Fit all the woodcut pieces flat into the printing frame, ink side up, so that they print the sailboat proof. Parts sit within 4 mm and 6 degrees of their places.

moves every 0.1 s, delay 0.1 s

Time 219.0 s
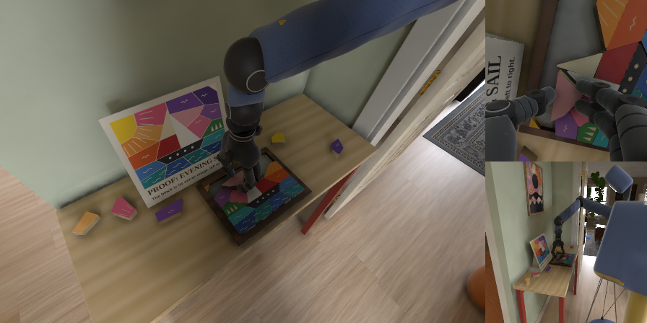C553 R508647344500600500578500437027t500474677i515522678m485524678e602512364

R501499497e500497499
R501498497e501500500
R501498497e502502500
R501499498e502503500
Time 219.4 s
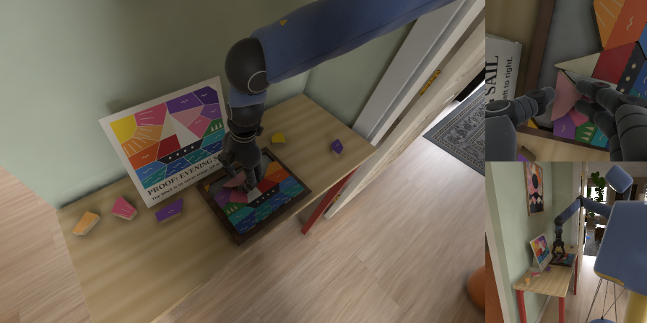C553 R509646344500600500578500437027t500474677i515522678m485524678e602511364

R501499498e502503500
Re501502500
R500498498500499499500
hold
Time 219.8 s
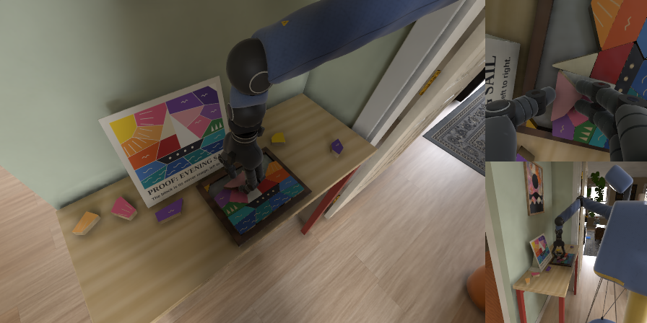C553 R510646343500600500578500437027t500474677i515522678m485524678e603511364

R499498499500500500500
R499499499
hold
Rt500504499i500499500m500496500
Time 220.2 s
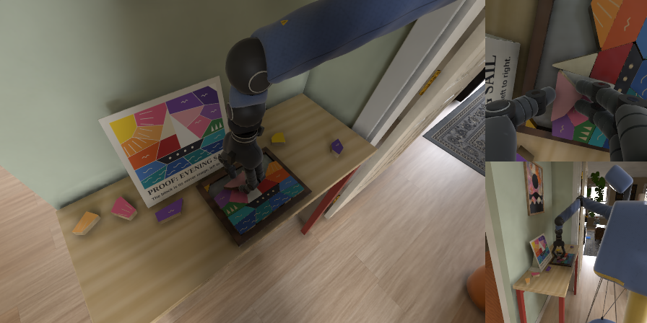C553 R510646343500600500578500438027t500474677i515522678m485524678e602510364

Rt500501500m500499500
Rt500499500i500501500m500501500
Rt500498500i500502500m500502500
Rt500497500i500504500m500503500
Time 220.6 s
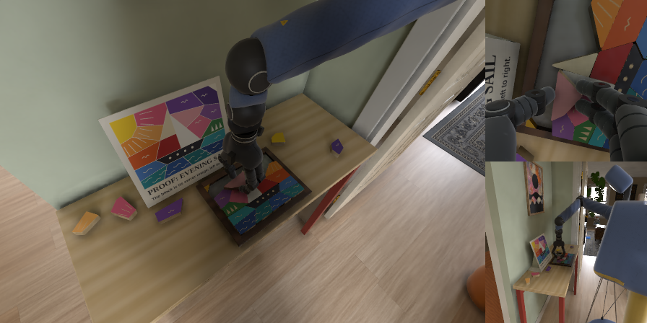C553 R510646343500600500578500438029t500472677i515523678m485525678e602510364

Rt500496500i500505500m500504500
Ri500506500m500504500
hold
hold
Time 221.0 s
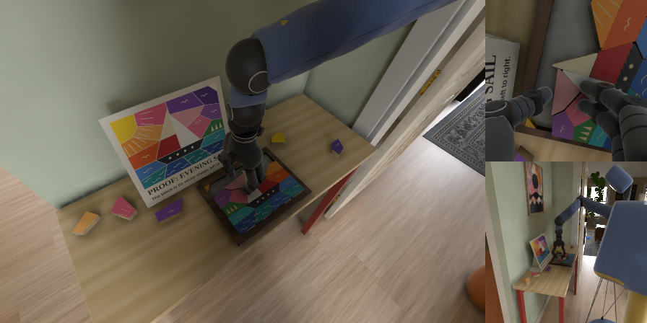C553 R510646343500600500578500438038t500468677i515529678m485529679e602510364

hold
hold
Rm500501500
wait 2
R499490499t500493500i500507500m500507500
R498481499t500484500i500516500m500516500
R491476495501502500500t500483500i500517500m500517500
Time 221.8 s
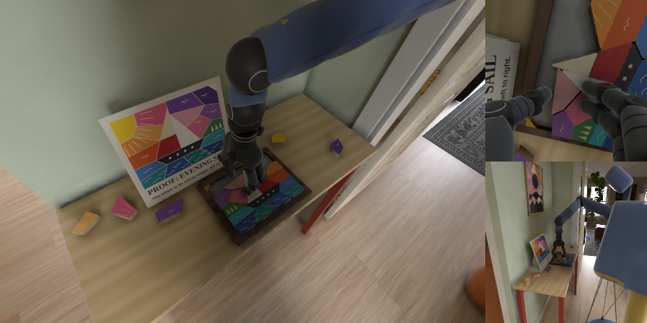C553 R510645343500600500578499438043t500467677i515532678m485532679e603510364

R482476488501504500500m500512499
R472484482500506500500
R465494479500508500500e466500501
R461499477500508501500m500501500e460502501
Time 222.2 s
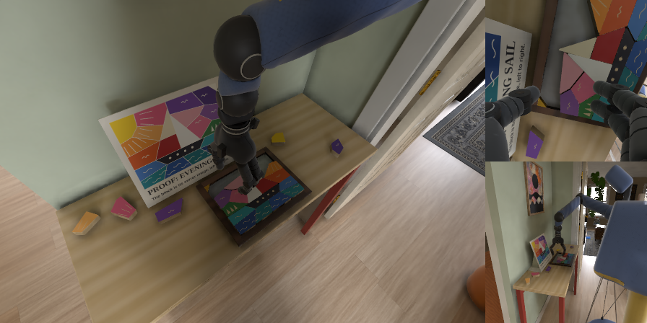C553 R503636339500600501575500433075t500450677i515548678m485548678e597505363

R462499476501508501500e461503500
R464497476501508501500i500501500e462504499
R465497476501508501500e464504497
R464497477501508501500e463504496
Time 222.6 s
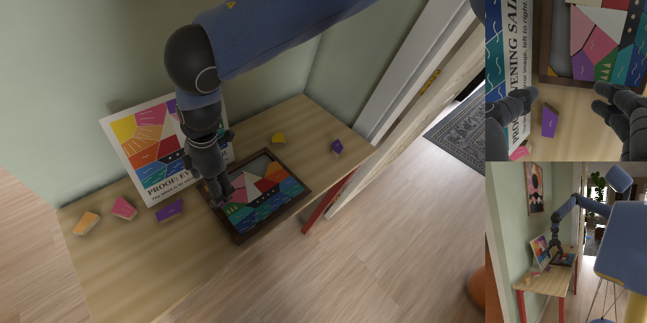C553 R486636329499600502565502424077t500450677i515549678m485549678e578505362

R463499477500508501500e462506496
R466505478500507501500
R471514480501506501500
R483517487
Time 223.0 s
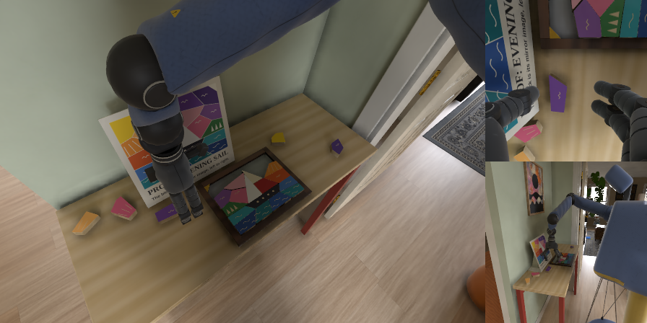C553 R469637318499600502555503416077t500450677i515549678m485549678e557509359

R495516493500501500500
R500509498
R500502499
hold
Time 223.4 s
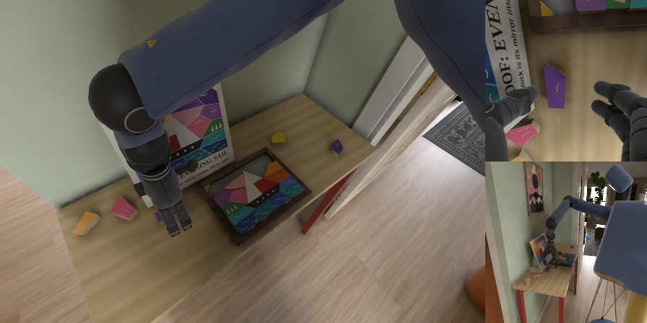C553 R466643316499600503553503415077t500450677i515549678m485549678e554512359

hold
R498501498
R496504498500500501500
R496509498
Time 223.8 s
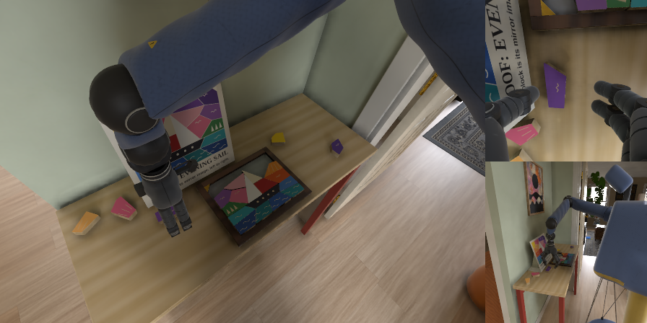C553 R466643315499600503553503415077t500450677i515549678m485549678e554513359

R498511499
R498512499
R498512499
R499509498
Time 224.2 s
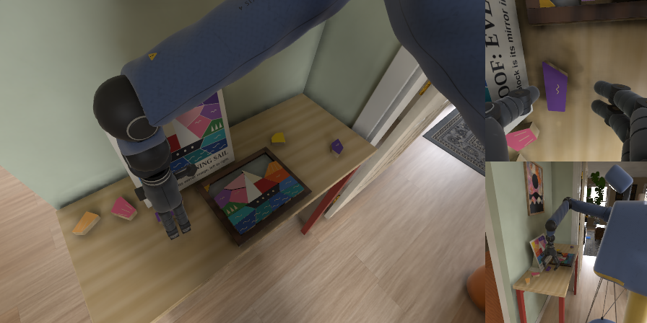C553 R465648315498600502553503415077t500450677i515549678m485549678e552517360

R500506498
hold
R500500499
hold
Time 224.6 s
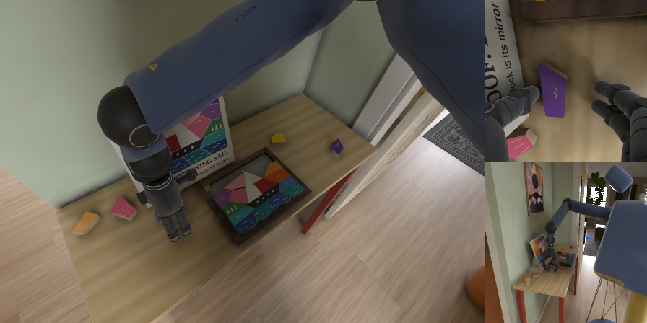C553 R465652315498600503553503415077t500450677i515549678m485549678e552519360

hold
Rt500504500i500496500m500496500
Rt500505500i500495500m500495500
Rt500505500i500495500m500495500
Rt500505500i500495500m500495500
Rt500505500i500495500m500495500
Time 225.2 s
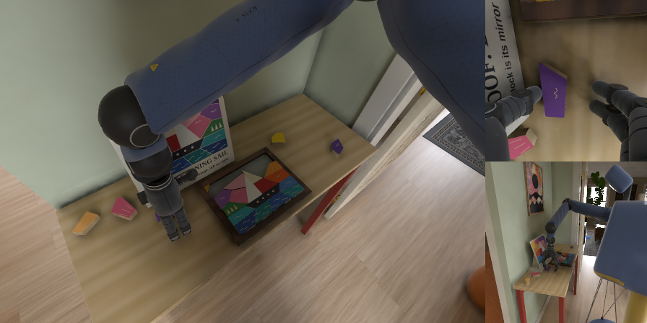C553 R465652315498600503553503415068t500454677i515545678m485545678e552519360

Rt500505500i500495500m500495500
Rt500506500i500495500m500495500
Rt500506500i500495500m500495500
Rt500506499i500495500m500495500
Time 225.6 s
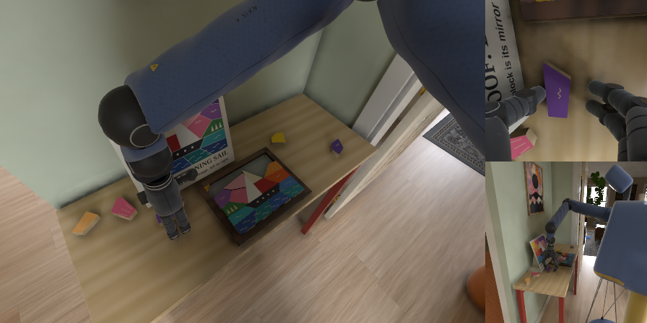C553 R465652315498600503553503415057t500460677i515539678m485539678e552519360

Rt500506499i500494500m500495500
Rt500506500i500494500m500495500
Rt500505500i500494500m500495500
Rt500505500i500494500m500495500
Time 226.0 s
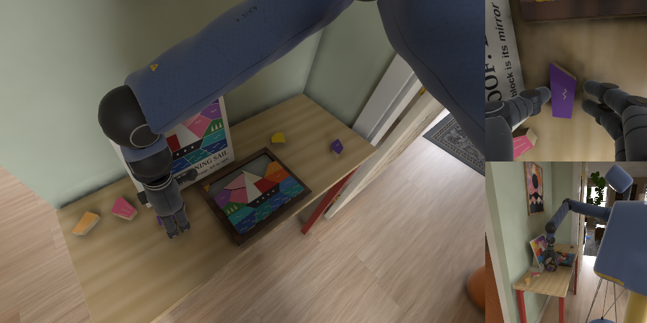C553 R465652315498600503553503415043t500467677i515533678m485534678e552519360

Rt500505500i500494500m500495500
Rt500505500i500494500m500495500
Rt500501500i500498500m500495500
Ri500499500m500495500
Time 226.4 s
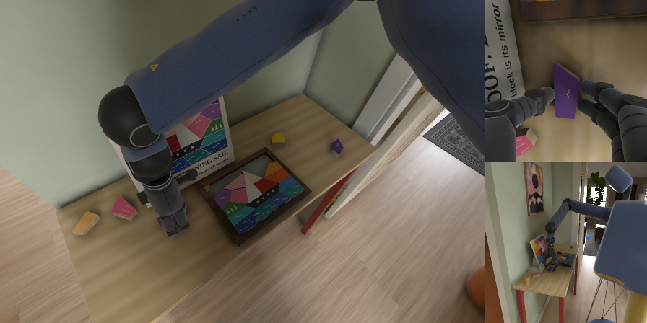C553 R465652315498600503553503415032t500473677i515527679m485527678e552519360

Rm500499500
Rt500505499i500496499m500499500
Rt500508498i500494498m500497499
Rt500510497i500492497m500495498
R499498499501501500500
R499493498501503500500i500493498e500494498
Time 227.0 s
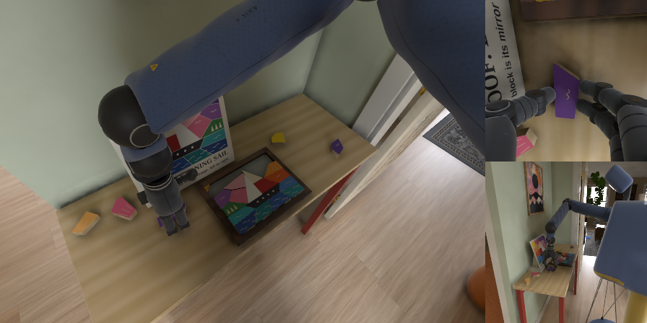C553 R465652315498600503553503415030t500474677i515526678m485525678e552519360

R500486497500506500500t500508498e502491498
R500483497500510500500t500507498
R499484498500514500500
R499488499500516499500
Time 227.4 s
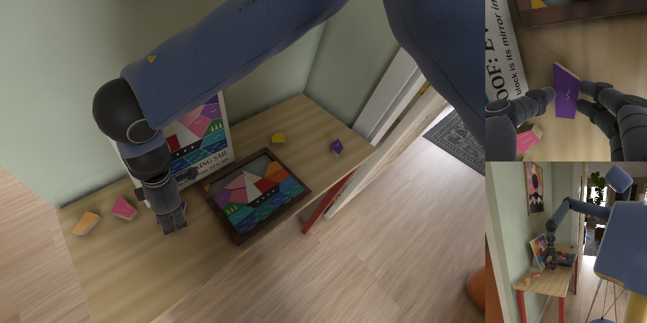C553 R465647315498600503545504411029t500474677i515526678m485525678e552516359

R499489500500517499500
R500490500500517500500i500494499
R502491500500516500500
R504492500500517500500e505497501
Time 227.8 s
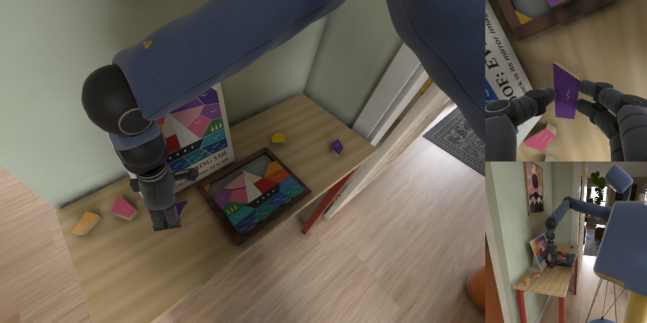C553 R465642315499600504521504402029t500474677i515526678m485525678e553515359

R505495500500517500500e503488498
R507497500500517499500e503483496
R509498501500517499500e507490499
R511499502499517500500e513500504
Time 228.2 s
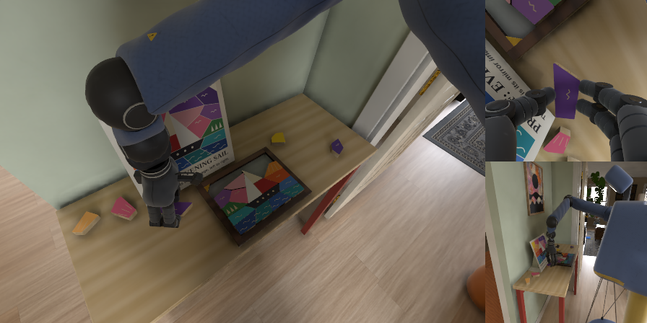C553 R468640316500600504495504400029t500474677i515526679m485525678e554510358

R513500504499517500500
R514500504499517500500
R514499503500517500500
R514498504500517500500
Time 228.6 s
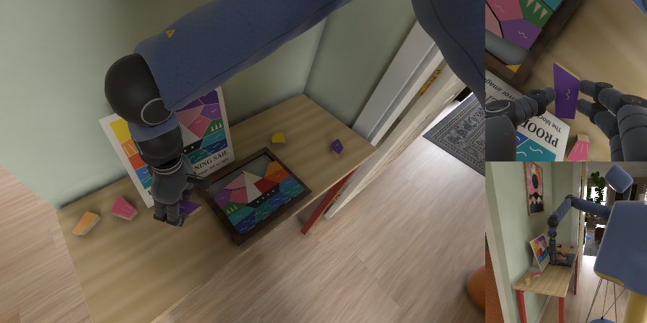C553 R474640318501600502469502405029t500474677i515526679m485525678e561511360

R514498506499517500500
R515498507499517500500
R516498508500517500500e522502504
R515498509500517500500e522501503
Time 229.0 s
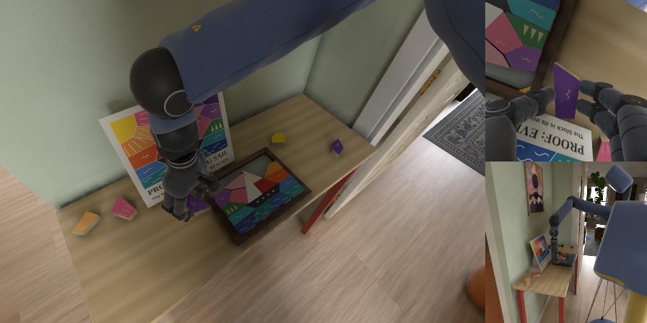C553 R481640321501600501442501419029t500474677i515526679m485525678e571513363

R515498510500517500500e523504504
R515498510500517500500e524505504
R513499510499516500500e523505503
R512499511499516500500e522505503
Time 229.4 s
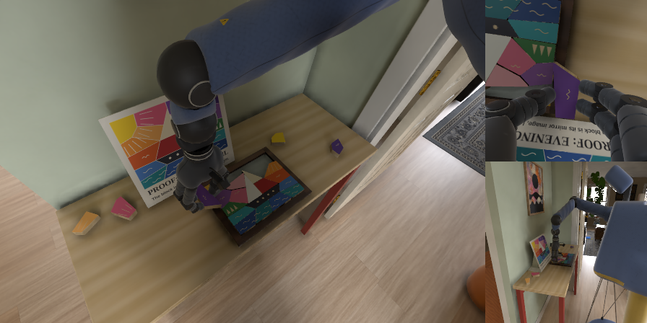C553 R488639325500600501425501434029t500474677i515526679m485525678e579513364

R511499512500517501500e521505503
R511500514500517501500e522505502
R511500514500517500500
R510500514500517500500
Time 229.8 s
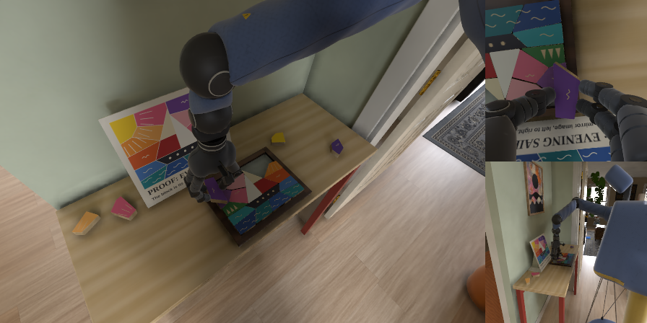C553 R493640332499600500410499456029t500474677i515526679m485525678e588515365

R509500514501517501500
R509500515501517501500
R508499515500517501500
R507499515500517500500
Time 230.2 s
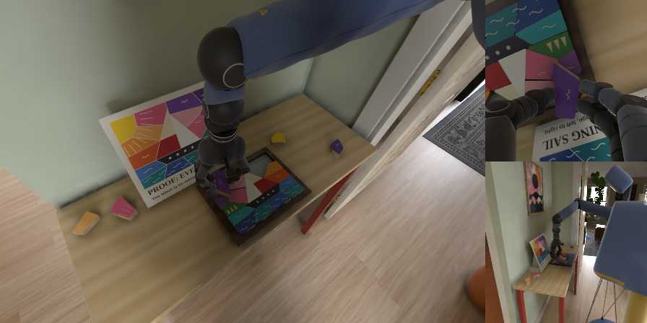C553 R497640339498600500402498481029t500474677i515526679m485525678e596518366

R506499514501517500500e511501500
R504498512501517500500e508491498
R504497510500517500500e505484496
R503498508500517501500e506490497
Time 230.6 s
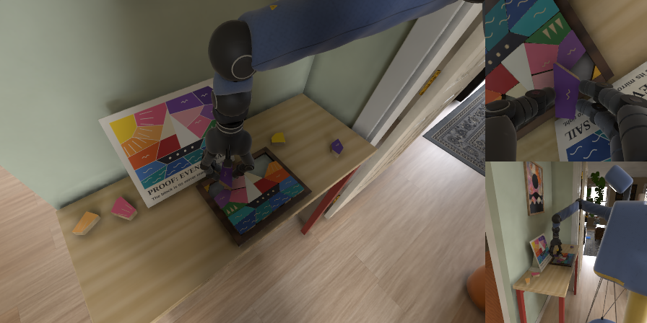C553 R500640345498600501400497507029t500474677i515526679m485525678e601517366

R503499507501517501500
R502500505501517500500
R501500503500517500500
R500501501500517500500
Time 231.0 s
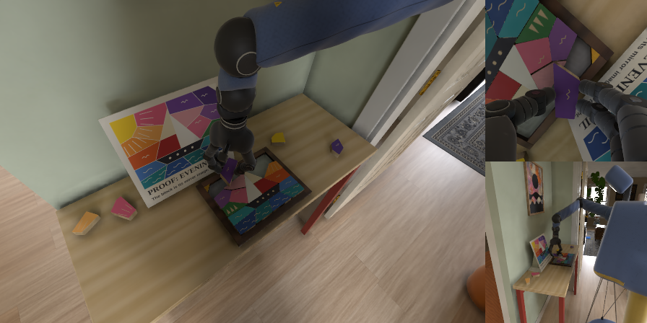C553 R502640349497600502406497533029t500474677i515526679m485525678e602515365

R499501500500517500500
R499501499500517500500e499504501
R500502498501517500500
R499502498501516500500
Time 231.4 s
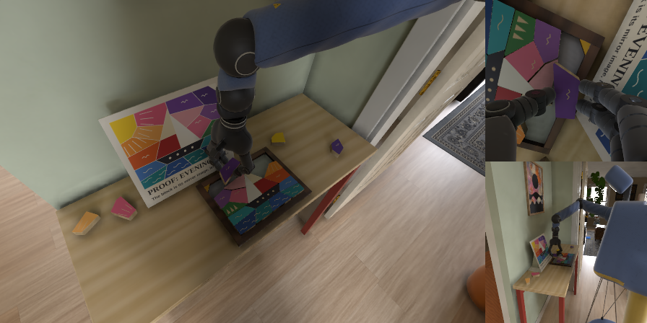C553 R502641350498600502418497557029t500474677i515526679m485525678e603517365

R499503499500514500500
R499503499500511500500
R499503498500507500500
R499501498500504500500
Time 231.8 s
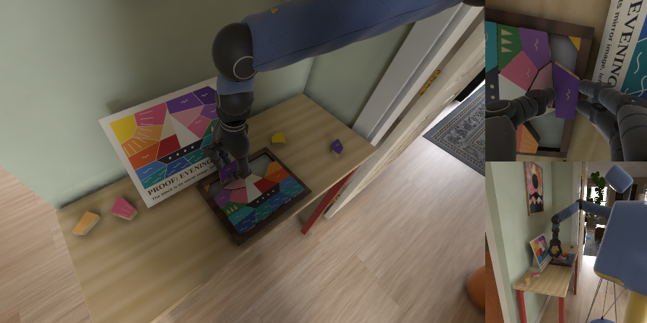C553 R502643350498600503432496573029t500474677i515526679m485525678e602519366

hold
R500499499
hold
hold
hold
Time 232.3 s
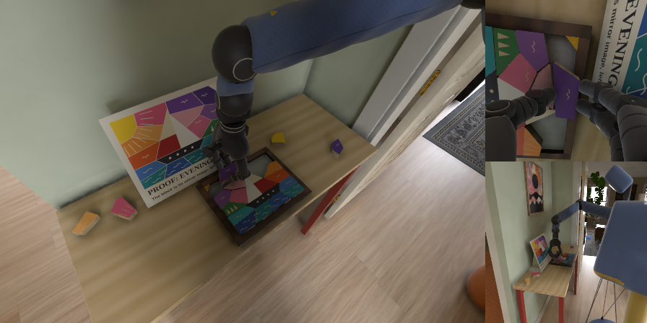C553 R502644350498600503435496576029t500474677i515526679m485525678e602520366

R501499498
R501500497t500506498m500496499
R501501497
R500501498499500500500
R499502498
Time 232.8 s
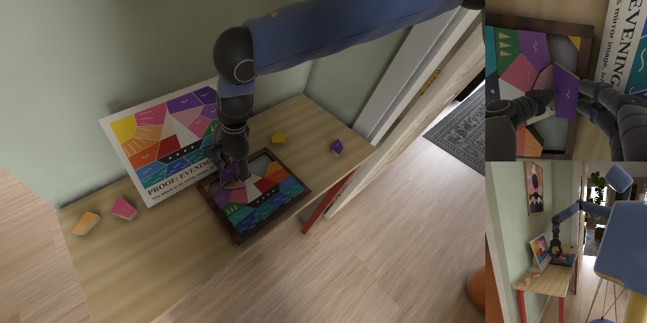C553 R502644349498600503435496575030t500474677i515526679m485525678e602520366

R499502499
R499502499
R499502499
hold
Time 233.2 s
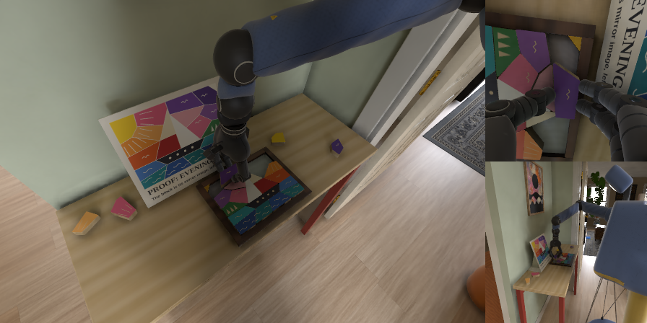C553 R502646349498600502435497576030t500474677i515526679m485525678e602522366

Rm500497499
hold
hold
R501499499500500499500m500496499
R502499499
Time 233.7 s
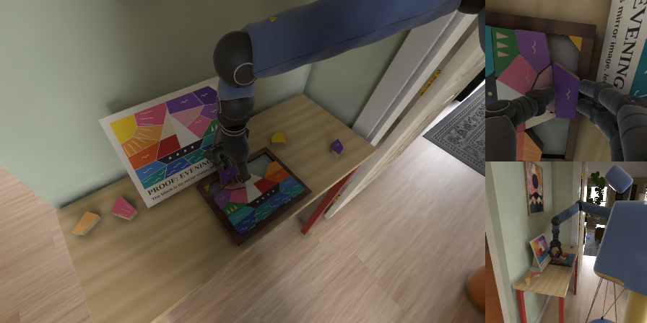C553 R502646349498600502435497576030t500474677i515526679m485525678e602522367

R502499499499500499500
R502499498
R502500498499500499500e500499500
hold
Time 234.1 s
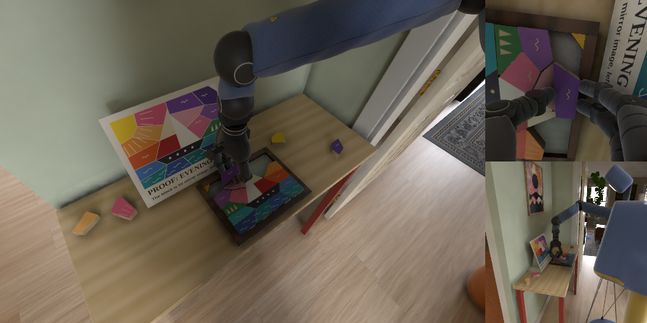C553 R504646349500600501435499576030t500474677i515526679m485525678e602522367

R500499499499500499500
hold
R500499499
hold
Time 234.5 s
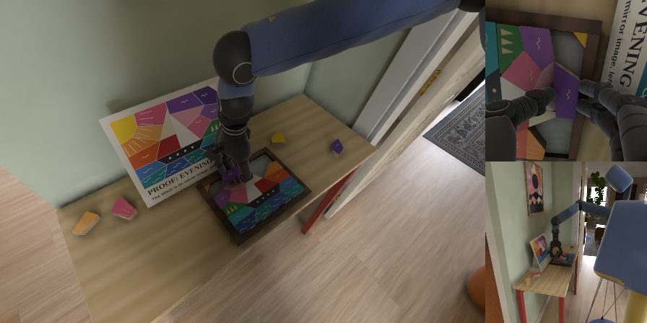C553 R504647349501600500435501576030t500474677i515526679m485525678e602521366

hold
Rt500504499i500495498m500497499
Rt500501500i500498500m500499500
Rt500499500i500501500m500501500
Rt500498500i500502500m500502500
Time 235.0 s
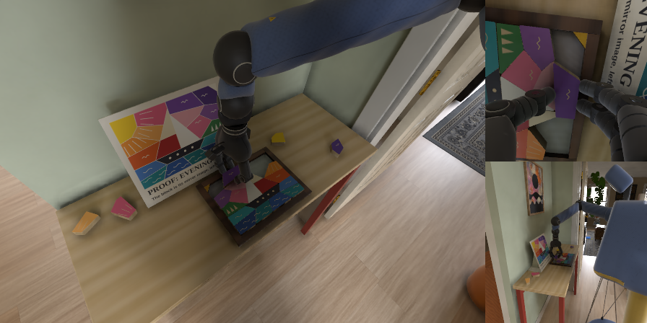C553 R504647349501600500435501576031t500473677i515527679m485526678e602521366

Rt500497500i500503500m500503500
Rt500496500i500504500m500504500
Rt500495500
Ri500502499
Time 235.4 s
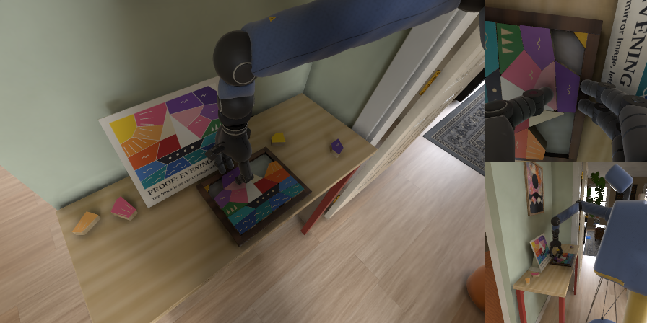C553 R504647349501600500435501576038t500469677i515531679m485529678e602521366

Rm500501500
Rm500501500
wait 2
R500489499t500501500
R498479497500499500500
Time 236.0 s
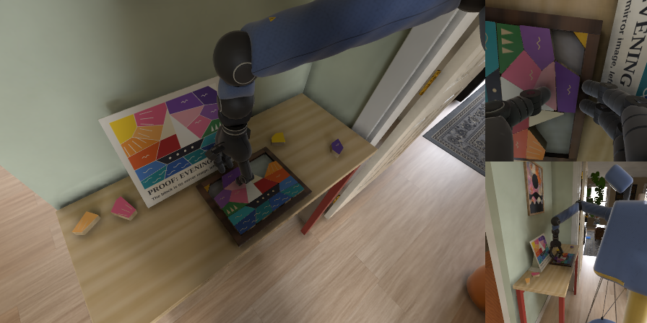C553 R504646349501600500435501576042t500467677i515532678m485531678e602521366

R490476485500498500500
R481480472500496500500e477476495
R474486464500495499500e464469494
R472491460500495499500e461481496
